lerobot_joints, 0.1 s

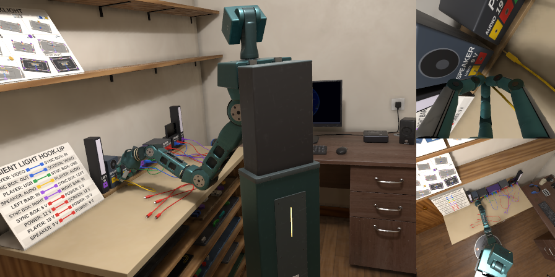R joints -35 30 88 13 -40 169, 586 397 885, 44 44 -78, -57 -53 -62, 2, tips 0 -11 152, 7 4 149, -8 4 149. Torso joints 575. Base. Camera -993 587 1426, 90 -37 -25, -40 -91 -9
{"j1.pos": -35.4, "j2.pos": 29.7, "j3.pos": 87.7, "j4.pos": 12.9, "j5.pos": -39.7, "j6.pos": 169.3, "grip.pos": 1, "thumb_x.pos": 0.0, "thumb_y.pos": -10.6, "thumb_z.pos": 152.4, "index_x.pos": 7.3, "index_y.pos": 4.2, "index_z.pos": 149.0, "middle_x.pos": -7.7, "middle_y.pos": 4.5, "middle_z.pos": 149.1, "t1.pos": 574.9, "forward.pos": 0.0, "left.pos": 0.0, "turn_left.pos": 0.0}

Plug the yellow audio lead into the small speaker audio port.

{"j1.pos": -35.8, "j2.pos": 31.5, "j3.pos": 84.0, "j4.pos": 12.9, "j5.pos": -37.4, "j6.pos": 169.1, "grip.pos": 0, "thumb_x.pos": 0.0, "thumb_y.pos": -7.3, "thumb_z.pos": 150.9, "index_x.pos": -7.8, "index_y.pos": -3.9, "index_z.pos": 138.1, "middle_x.pos": 7.4, "middle_y.pos": -4.6, "middle_z.pos": 138.2, "t1.pos": 574.9, "forward.pos": 0.3, "left.pos": 0.0, "turn_left.pos": 0.0}
